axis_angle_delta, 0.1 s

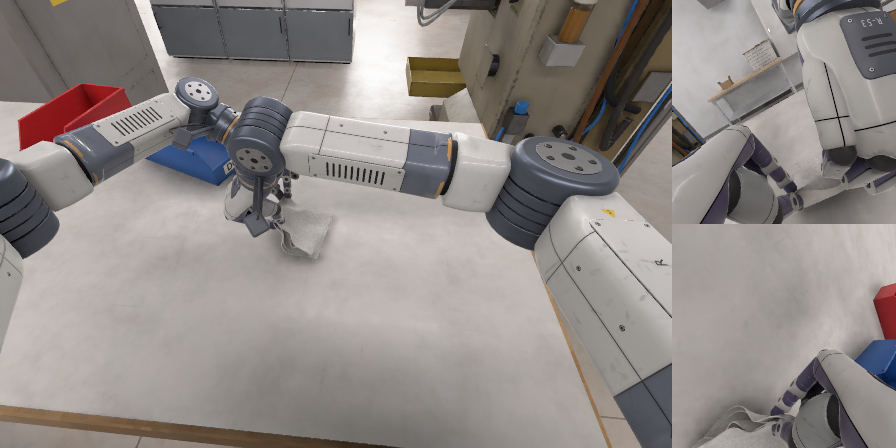R 519 154 52, 34 -32 -88, 1 94 -34, 0, tips 9 32 124, 18 43 123, 6 45 63, -10 43 56, -22 42 51. L 598 135 58, -20 -33 -92, 0 94 -34, 0, tips 17 -30 125, 18 -44 123, 7 -45 63, -10 -43 56, -22 -42 51. Base. Camera 129 6 485, 68 5 -73, 8 -100 0

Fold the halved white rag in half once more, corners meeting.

right position: 0.0 1.8 -1.5; rotation: -0.98 -0.13 0.12 0.8; thumb: 1.0 4.0 -2.0; index: 0.7 -3.1 -2.3; middle: 0.0 0.0 0.0; ring: -0.1 0.0 0.1; little: 0.1 0.0 0.0
left position: 0.1 1.6 -1.4; rotation: -1.00 -0.08 0.00 1.5; gripper: 0.0; thumb: 0.3 -4.4 -2.2; index: 0.7 3.3 -2.4; middle: 0.0 0.0 0.1; ring: 0.0 0.0 0.0; little: 0.1 0.0 0.1
base: 0.0 0.0 0.0
